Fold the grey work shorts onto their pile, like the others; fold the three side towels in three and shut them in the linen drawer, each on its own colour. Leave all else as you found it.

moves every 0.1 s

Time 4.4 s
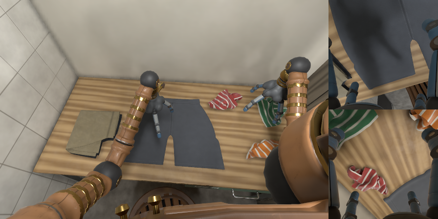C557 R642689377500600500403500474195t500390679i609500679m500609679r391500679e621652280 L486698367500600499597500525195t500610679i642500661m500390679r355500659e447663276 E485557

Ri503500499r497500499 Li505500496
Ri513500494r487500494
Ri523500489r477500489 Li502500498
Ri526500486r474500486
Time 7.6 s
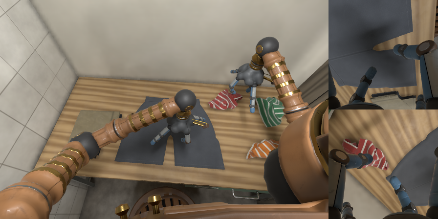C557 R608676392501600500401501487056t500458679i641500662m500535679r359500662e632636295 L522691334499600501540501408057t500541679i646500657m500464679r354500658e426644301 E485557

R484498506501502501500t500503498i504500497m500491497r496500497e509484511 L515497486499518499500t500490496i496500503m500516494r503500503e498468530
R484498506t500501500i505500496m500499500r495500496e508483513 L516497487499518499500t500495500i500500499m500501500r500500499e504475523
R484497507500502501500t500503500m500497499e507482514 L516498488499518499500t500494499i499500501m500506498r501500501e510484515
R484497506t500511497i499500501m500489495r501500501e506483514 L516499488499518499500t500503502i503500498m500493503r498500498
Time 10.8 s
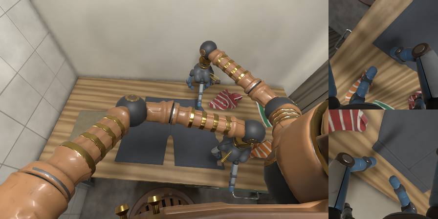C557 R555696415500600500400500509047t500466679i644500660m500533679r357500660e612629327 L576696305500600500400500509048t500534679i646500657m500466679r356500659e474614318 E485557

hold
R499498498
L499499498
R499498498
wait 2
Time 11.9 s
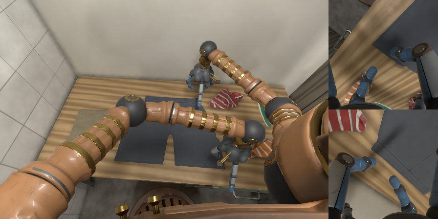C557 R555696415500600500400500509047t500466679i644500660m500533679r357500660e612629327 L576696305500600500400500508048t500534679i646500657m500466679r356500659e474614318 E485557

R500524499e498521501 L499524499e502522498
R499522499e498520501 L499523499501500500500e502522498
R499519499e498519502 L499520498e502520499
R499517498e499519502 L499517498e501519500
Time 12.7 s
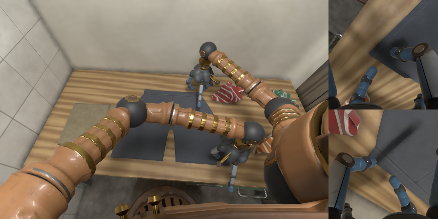C557 R555697415500600500400500509047t500466679i644500660m500533679r357500660e612629327 L576697305500600501400500508048t500534679i646500657m500466679r356500659e474615318 E485557

R499515499e499519502 L499517499e501519501
R499509498e500514502 L499510499e501514501
hold
R500499499
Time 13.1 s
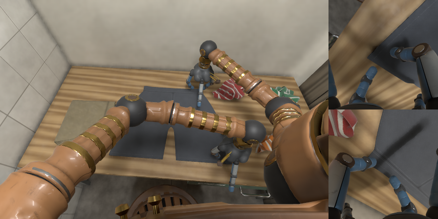C558 R555695414500600500400500509047t500466679i644500660m500533679r357500660e613629327 L576695305500600501400500508048t500534679i646500657m500466679r356500659e474614318 E485557

hold
hold
hold
R499505499 L499505499
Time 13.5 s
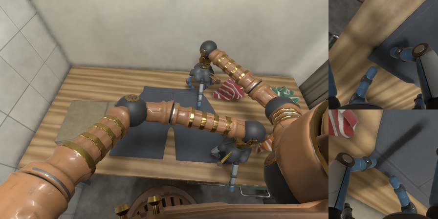C557 R555696415500600500400500509047t500466679i644500660m500533679r357500660e613629327 L576696305500600501400500508048t500534679i646500657m500466679r356500659e474614318 E485557

R499509500 L499510499
R498511500 L498512499
R498511500 L498511499
R498510500 L498511499
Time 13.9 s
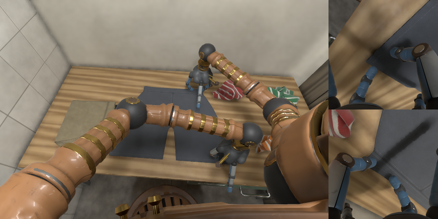C557 R555701415500600500400500508047t500466679i644500660m500533679r357500660e611630327 L576701305500600501400500508048t500534679i646500657m500466679r356500659e473617317 E485557

R499509500 L499511499
L499507499
hold
L499499499500500500500
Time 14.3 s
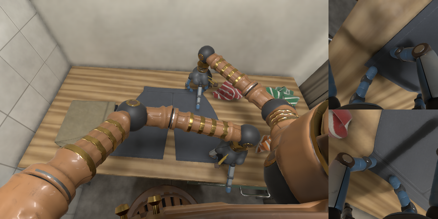C557 R555703416500600500400500509047t500466679i644500660m500533679r357500660e610631327 L576704305500600500400500508048t500534679i646500657m500466679r356500659e473618316 E485557

hold
hold
R499501499 L499500499
R499502499 L499501499
R499502498 L499502499
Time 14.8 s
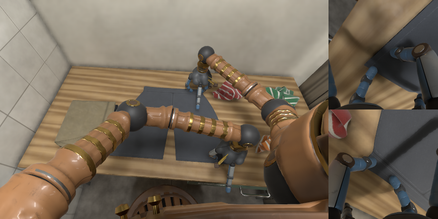C557 R555704416500600500400500509047t500466679i644500660m500533679r357500660e610631327 L576704306500600500400500508048t500534679i646500657m500466679r356500659e473618316 E485557

R500501498 L500502498
R500501499 L500502498
R500501499 L499502499
R499502499 L499502499
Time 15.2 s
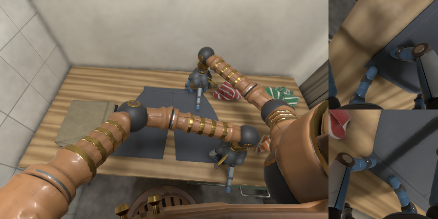C557 R555705415500600500400500509047t500466679i644500660m500533679r357500660e610632326 L576706305500600500400500508048t500534679i646500657m500466678r356500659e474619316 E485557

R499502499 L499503499
R499502499
Lm500500501
Rm500501500 L499502499
hold
Rt500499500
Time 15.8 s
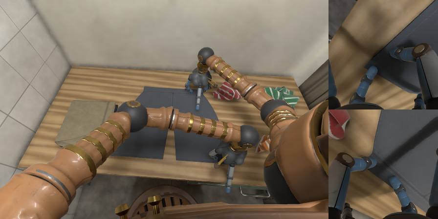C557 R555705416500600500400500509047t500467678i644500660m500533678r357500660e610632327 L576706306500600500400500508047t500534679i646500657m500467679r356500659e474619316 E485557

hold
Lm500499501
Rt500499501 L499502499
Rt500501501i502500498m500499501r497500497 Lt500498500m500502500r498500498
Rt500504501m500496501 Lt500495500m500505500
Rt500505500
Rt500505500m500495500r497500497 Lt500495500m500504500
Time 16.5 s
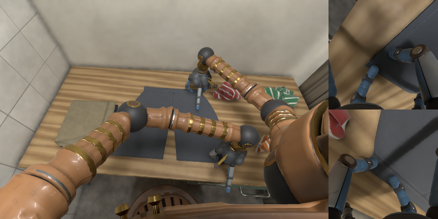C557 R555705416500600500400500509040t500471679i643500661m501531679r357500661e610632327 L576706306500600500400500508039t500530679i646500657m500471679r357500660e474619316 E485557

Rt500505500m499494500 Lt500495500m500504500
Rt500505500 Lt500495500m500504500
Rt500505500m499494500 Lt500495500m500504500
Rt500505500m499494500 Lt500495500m500504500
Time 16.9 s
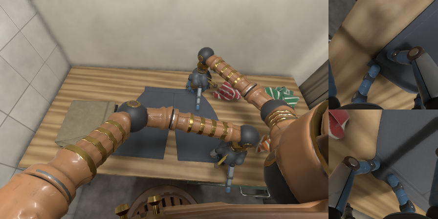C557 R555705416500600500400500509029t500477679i643500661m501525679r358500661e610632327 L576706306500600500400500508029t500524679i646500657m500476678r357500660e474619316 E485557

Rt500505500m499494500 Lt500495500m500504500
R500501499t500505500m499494500 Lt500495500m500504501
Rt500505500m499494500 Lt500495500m500504501
Rt500505500m499494500 Lt500495500m500504500
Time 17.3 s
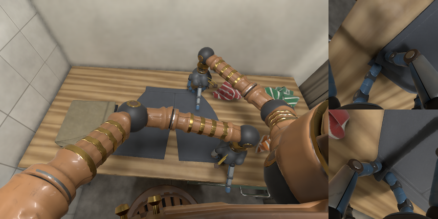C557 R555705416500600500400500509017t500483679i643500661m501519680r358500661e610632327 L576705306500600500400500508018t500518679i646500657m500481679r357500660e474619316 E485557

R500502499t500505500m499494500 Lt500495500m500505500
Rt500506499m499493499 Lt500495500m500505500
Rt500506499m499498499 Lt500500499m500505500
Rt500505500 Lt500501500m500505500
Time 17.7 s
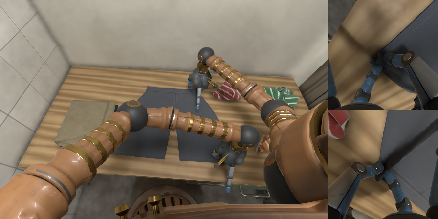C557 R555705416500600500400500509006t500489679i643500661m501515679r358500661e610632327 L576706306500600500400500508009t500515679i646500657m500486679r357500660e474619316 E485557

R500501499t500505500 Lm500505500
Rt500502498m499494497r497500497 Lm500505500
Rt500505496i499500500m499488495r500500499 Lm500505500
Rt500506495i495500504m499485493r504500504 Lt500499499
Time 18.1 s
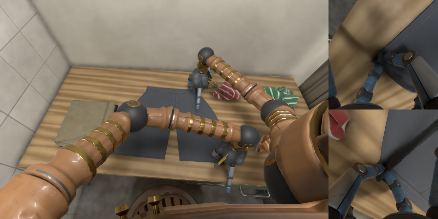C557 R555705416500600500400500509004t500490678i640500663m501514679r361500663e610632327 L576705306500600500400500508006t500516679i646500657m500491679r357500660e474619316 E485557

Ri492500506r506500505 Lt500495498i499500501m500505497r498500498
Ri494500504r506500505 Lt500491496i495500504m501509494r502500501
Ri496500503r506500504 Lt500490495i491500508m501510493r506500505
Rr505500503 Lr507500506
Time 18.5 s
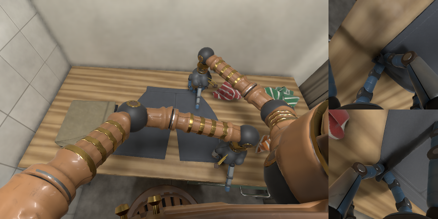C557 R555705416500600500400500509004t500490678i628500672m501513679r368500669e610632327 L576706306500600500400500508002t500514679i640500663m499493678r364500666e474619316 E485557

Ri502500499r505500503 Lt500492496i492500506r506500504
R500499500t500511494i502500498m499483490r505500503 L499498498t500489494i493500505m501515491r503500502
R499496500500499500500t500517490m499474484r505500503 L498491499t500483490i494500504m501524484r502500501
R497491500t500519487i499500500m499471480r505500503 L496482500t500480488i492500505m501527481r505500503
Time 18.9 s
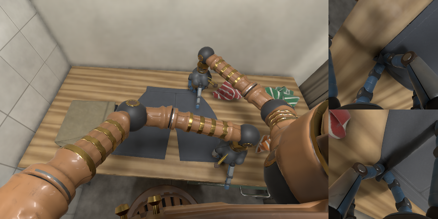C557 R554704416500600500400500508002t500490678i630500670m501512679r374500672e609632327 L575703306500600500400500508001t500513678i632500669m499493678r369500669e473619316 E485557

R495485500i494500503r505500502 L493472500i492500505r506500504
R494481499i492500504r504500502 L490467499499501500500i492500505r507500504
R493481499t500519488i492500504r504500502 L487467499i494500503m501527480e489487511
R492483500i493500504r505500502 L485468500500500500500r504500502e488486511
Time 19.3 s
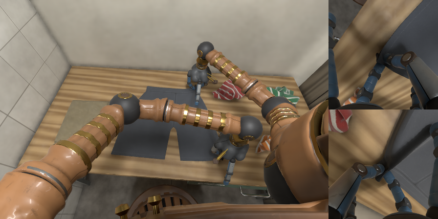C557 R552697416500600500400500508002t500490678i621500674m501512678r379500675e610630328 L571689306501600500400501509000t500513678i622500674m499493678r376500674e468614320 E485557

R491483500i493500503 L483469501i497500501r504500502e486487510
R489483499r504500501 L481470502i496500502r504500502
R487485499500500499500r502500501 L478473502499500500500i495500502
R486486500499500498500 L476476501499500498500r503500501
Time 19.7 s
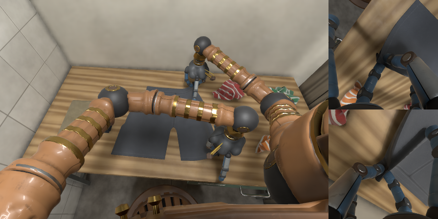C557 R547690416501600500400501508002t500490678i615500677m501512678r384500677e608627331 L562676307502600500400502509000t500513678i617500676m499493678r380500676e459610325 E485557

R485486501499500497500 L474477502500500497500i497500501
R485487501500500496500 L472478502500500497500r503500501
R484488501500500496500 L470481501499500498500e467496505
R484490500500500496500 L469484501499500498500r502500501e465497503
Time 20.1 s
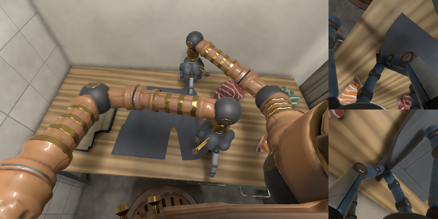C558 R541685417507600499401507508002t500490678i615500677m501512678r385500677e604624337 L549667308507600500401507509000t500513678i615500677m499493678r383500677e445608327 E485557

R483492500500500496500 L468486501499500497500e462500500
R483493500500500496500 L466488500499500496500e459502497
R482493500500500495500 L465489501499500496500e456503495
R480494499500500495500 L465489501499500496500e456503493
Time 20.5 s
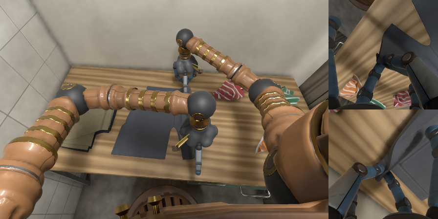C558 R533682417514599499401514508002t500490678i615500677m501512678r385500677e598621342 L535662309514599499401514509000t500513678i615500677m499493678r385500677e426609326 E485557

R480495499500500495500 L465490501499500496500e456503490
R482495500500500495500 L466491501499500496500e455503487
R481495501499499495500e479487515 L466494502500500496500e455504484
R481496500499500495500e480482518 L465497502500500496500e454506481
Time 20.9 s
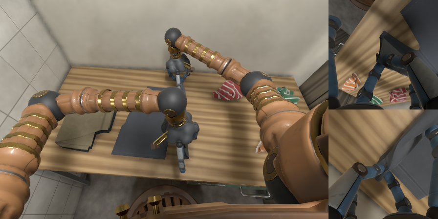C557 R525681418521598498403521507002t500490678i615500677m501512678r385500677e589617348 L520659311521598499403522509000t500513678i615500677m499493678r385500677e406611320 E485557

R481497500500500495500e480481517 L465499502499500495500e453506477
R481498500500500495500e477486514 L465500502499500495500
R480499500500500495500 L464501503499500495500
R481500500500500495500 L464503503499500495500
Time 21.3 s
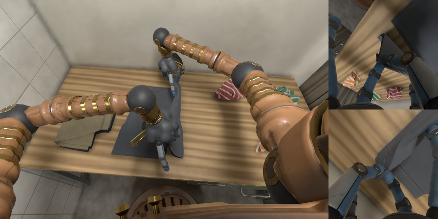C558 R518680418529596497405529508002t500490678i615500677m501512678r385500677e581610354 L504659312530595497405530508000t500513678i615500677m499493678r385500677e386614308 E485557

R482502500500500495500 L465505502499500495500
R482504500500500495500 L465507501499500496500
R482504500500499494500 L466508501499500495500
R482504500500499494500 L466510501500500495500e464503456
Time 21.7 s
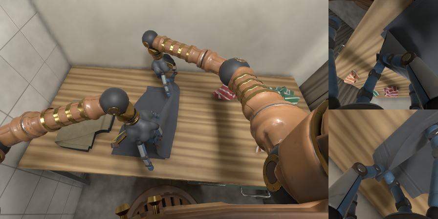C558 R510683419537593497407537507002t500490678i615500677m501512678r385500677e569609357 L489662314538593496408538508000t500513678i615500677m499493678r385500677e368617290 E485557

R482504500500500494500 L466511501500499495500e467502456
R483505501501500495500 L468511501499499495500
R483507500501500495500 L469513502499500495500
R484508500500499495500 L470516503500500496500
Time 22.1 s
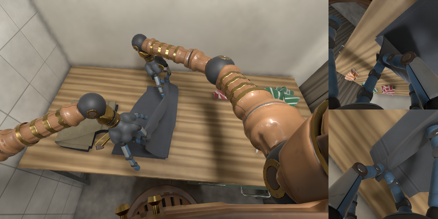C557 R502685420545589496411545507002t500490678i615500677m501512678r385500677e555607359 L475668315545589496411545508000t500512678i615500677m499493678r385500677e355619270 E485557

R485509500500499495500 L471519502500500496500
R486510500500500496500 L472521500499500496500
R487512499500500496500 L474523500499500495500
R489512499501499495500 L477525500500500496500
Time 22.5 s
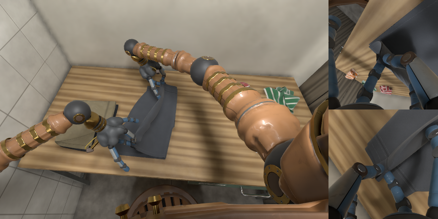C557 R496691420551586495415551507002t500490678i615500677m501512678r385500677e541607357 L463678316552586495415552507000t500512678i615500677m499493678r385500677e349621253 E485557

R491512500501499496500 L480527500500500497500
R493512500500500497500 L484529500499500497500
R494513500500500497500 L486532501499499497500
R495512500501499498500 L489530501500499498500
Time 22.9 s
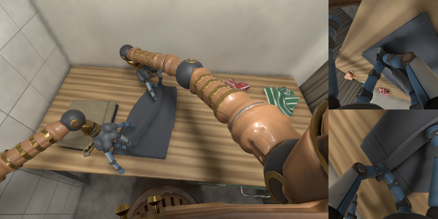C557 R493697421556583495417556507002t500490678i616501677m501512678r385500677e527607354 L456692316556582495418557507000t500512678i615500677m499493678r385500677e349624242 E485557

R498508499501499498500 L493523499500500499500
R500504499 L497515498500500499500
R501501499
hold
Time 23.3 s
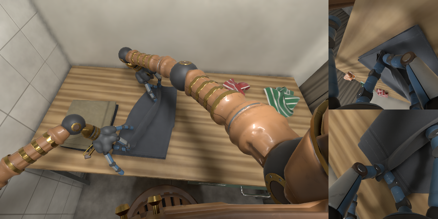C557 R492699421557582496418557507002t500490678i616501677m501512678r385500677e522608352 L455698316558581495419558507000t500512678i615500677m499493678r385500677e350627239 E485557

L501499499
hold
L500500498
R502498500 L498502495
R501498500 L497502493
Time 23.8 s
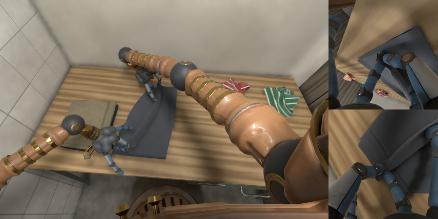C557 R492699421557582496418557507002t500490678i616501676m501512678r385500677e521608352 L454698315557582495419558507000t500512678i615500677m499493678r385500677e350627238 E485557

hold
R502498499
hold
hold
hold
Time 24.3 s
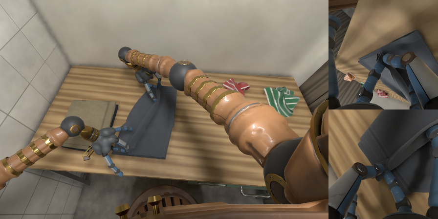C557 R492699421557582495418557507002t500490678i617501676m501512678r385500677e521607352 L453698315558582495419558507000t500512678i615500677m499492678r385500677e350627237 E485557

R502498498
hold
hold
hold
R503500500500500500500t500518488i500499500m499473481r499500500 L499498499t500482489i501500500m501527481r499500499
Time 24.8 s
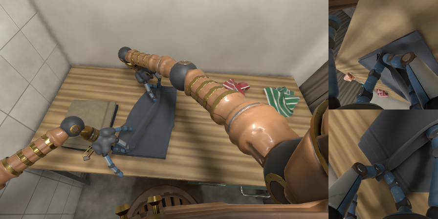C557 R492698421557582496418557507002t500490678i617501676m501512678r385500677e521607352 L453698315558582495419558507000t500512678i615500677m499492678r385500677e350627237 E485557

R503500502t500506493i508499496m499487489r491500495 L498497499t500494493i509500496m501512489r491500495
R502498501500499500500t500484500i520498489m499511498r483500491 L498497498t500514499i517500491m501486498r483500491
Rt500476501i527498483m499527501r479500487 L498497498t500527501i523500486m501470501r477500486
R501497499t500475502i522498485m498531504r481500487 Lt500527503i520500486m501466503r481500487
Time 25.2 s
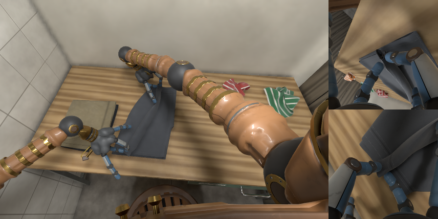C557 R492698422557582495418557507024t500476678i635500666m501520676r369500669e519607351 L452698314557582495419558507024t500526677i632500668m500482676r368500669e349626236 E485557

Rt500483501i511500491m499520503r486500489 L500498501t500515502m500477503r486500489
Rt500493500r491500493 Lt500504500i506500495m500491501
Rm500501500 L500499501i505500496
R501498497
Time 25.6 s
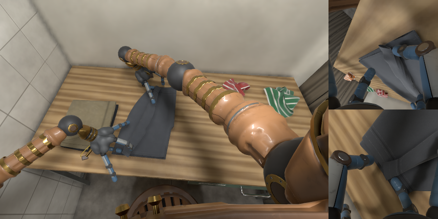C557 R492698422557582496418557506060t500460679i644500659m500540679r354500657e519607351 L452697315557582495419558507061t500540679i644500659m500460679r355500658e349626237 E485557

Ri502500498
Li502500498
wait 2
Ri503500497
R503499498 L502499499
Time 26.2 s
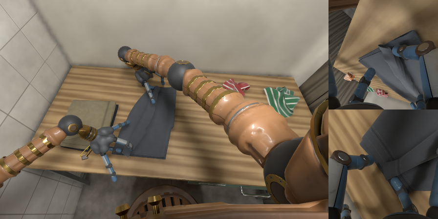C557 R491698422557582496418557506060t500460679i644500660m500540679r354500657e519607352 L452697315557582495419558507061t500540679i644500659m500460679r355500658e349626237 E485557

R504499497 L503499499
hold
hold
hold
R502498498
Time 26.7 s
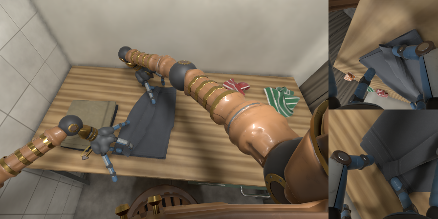C557 R492698421557582496418557506060t500460679i644500660m500540679r354500657e521607352 L452697315557582495419558507061t500540679i644500659m500460679r355500658e349626237 E485557

hold
R503497498499500501500t500503500i502500498m500496500 L502498500501500501500t500497500i502500498m500503500
R503490497499499504500t500504500m500495500 L503491500501499504500t500496500m500504500
R504484495500498508500t500504500 L504485501500498508500t500496500m500505500
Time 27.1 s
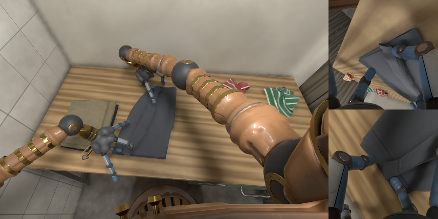C557 R492696421555583495417555505054t500463679i643500660m500537679r354500658e526607354 L453696315555583496417556506056t500538679i643500660m500462679r355500658e349625238 E485557

R506486492500498511500t500504500i503500497m500495500 L508487502500498512500t500496500m500505500
R507489488499498513500t500504500m500495500 L512491504500497514500t500496500m500505500
R509494482498497514500t500504500m500495500 L519495507500496514500t500496500m500505500
R513499476499496514500t500504500m500495500 L526499509500495514500t500496500m500505500
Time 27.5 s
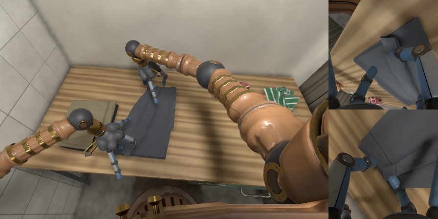C557 R494692416539592498408539501044t500468679i642500661m500532679r354500657e551612356 L457692318539592498408539502045t500533679i643500660m500468679r355500658e350622253 E485557

R515501472499496515500t500504500m500495500e557520490 L532501511500495514500t500496500m500505500
R515501469499496515500t500504500m500495500 L536501512500496514500t500496500m500505500
R513503468498496514500t500504500m500495500 L535503514500496514500t500496500m500505500e543514556
R510505470498496513500t500504500m500495500 L532505515500495514500t500496500m500505500e547515549
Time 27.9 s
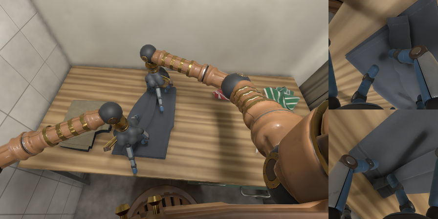C557 R498693403518598500402518495033t500473679i642500661m500526679r354500658e576622349 L470693324518598499402518495034t500527679i643500660m500474679r355500658e365627277 E485557

R507508472499496512500t500504500m500495500 L529509516501496512500t500496500m500505500
R503514473499496510500t500504501m500494500 L524516518501497510500t500496500m500505500
R500518476499497507500t500504500m500494499 L518520517501497507500t500496500m500505500
R499516483500498504500t500505500m500494500 L511518514501498504500t500496500m500506500
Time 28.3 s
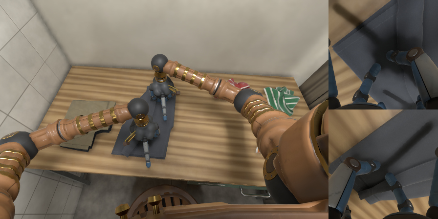C557 R499699392503600500401503489021t500478679i642500661m500519679r354500658e587632338 L480700332502600500401502489023t500522679i643500660m500479679r355500658e382630293 E485557

R498511489500498503500t500506500m500495500 L505512508501499502500t500496500m500506499
R499504494t500505500m500495500 L501505503t500495500m500506499
Rt500505500m500495500 L500501500501500500500t500495500m500505500
Rt500502499m500496498 Lt500495500
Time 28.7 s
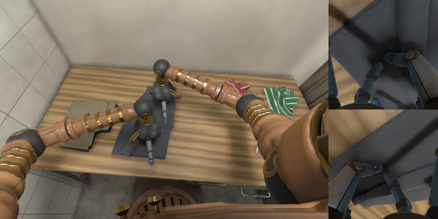C557 R499702389500600500401500487009t500485679i642500661m500514679r354500658e589635336 L482703334500600500401500488011t500516679i643500660m500486679r355500658e386631295 E485557

Rt500508496i502500499m500488493r503500502 Lt500495500
Rt500501499i504500496m500498499r501500500 Lt500496498i502500498m500507496r501500501
Rt500505498i502500498m500493497r502500501 Lt500499500i503500497m500501500r499500500
R498500500t500508495i495500504m500488493r506500505 L498499498t500500501i504500496
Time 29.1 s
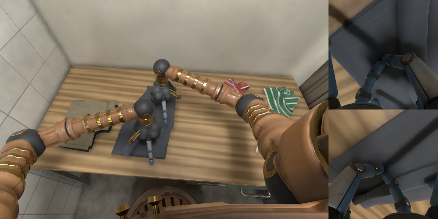C557 R499702389500600500401500487000t500489677i644500659m500507676r356500659e589635336 L482703334500600501401500488001t500511678i642500661m500491677r354500658e386631295 E485557

Rt500511494i492500506m500484490r507500506
Rt500508495i492500506m500488492r508500506
Rt500507496i492500506m500491494r508500506
Rt500506497i492500505m500492495r508500505 Lr498500498
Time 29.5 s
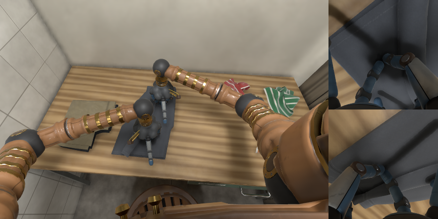C557 R499702390500600500401500487000t500491676i635500666m500505675r365500666e589635336 L482703334500600501401500488004t500512679i643500661m500489679r356500659e385631295 E485557

Rt500505498i492500505m500493496r508500505
Rt500498502i507500495m500506503r492500495
Ri514500490m500506503r484500488
Ri513500490 Lr497500497
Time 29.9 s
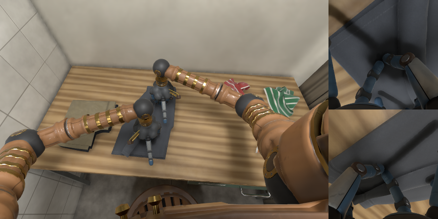C557 R499702390500600500401500487000t500489678i637500664m500509677r361500664e589635336 L482703334500600501401500488004t500512679i643500661m500489679r356500660e385631295 E485557

Ri509500493
hold
hold
hold
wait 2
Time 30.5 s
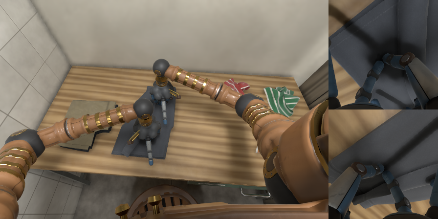C557 R499702390500600500401500487003t500489678i647500657m500511678r354500657e588635336 L482703334500600501401500488004t500512679i643500661m500489679r356500660e385631295 E485557

R496499500 L496499500
R492500502 L492499502
R488501503 L487499503
R485501503 L483499504
